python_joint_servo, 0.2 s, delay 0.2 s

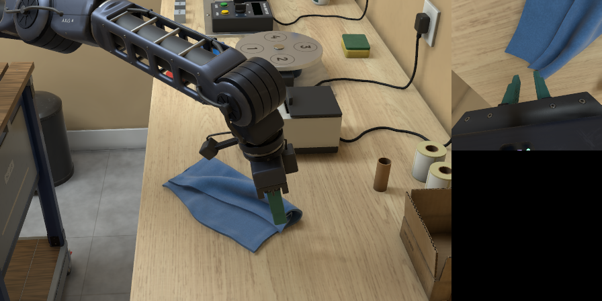R joints 127 74 -33 21 41 80 -50, -560 -886 963, 0 -22 -98, 100 0 0, 28. Camera -1291 -765 1574, 83 -4 -56, -5 -100 -1
arm.servo_j([2.221, 1.296, -0.575, 0.366, 0.719, 1.389, -0.865])
arm.gripper.move(0.028)

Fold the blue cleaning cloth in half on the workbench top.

arm.servo_j([2.210, 1.311, -0.568, 0.398, 0.719, 1.347, -0.875])
